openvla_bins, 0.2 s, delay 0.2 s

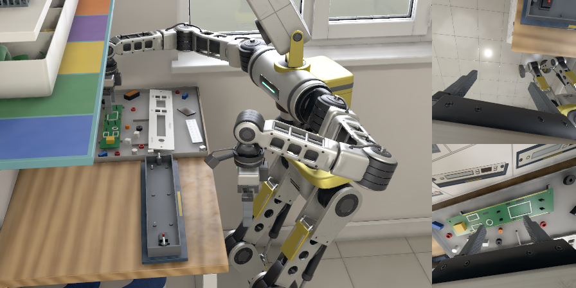R -361 -134 2191, 1 86 50, -3 -50 86, 80. L 73 143 1489, 1 86 51, 4 -51 86, 110. Base. Camera 1075, -1 -86 -51

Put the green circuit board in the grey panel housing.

127 124 140 128 125 126 185 128 128 128 128 128 128 255 128 128 128
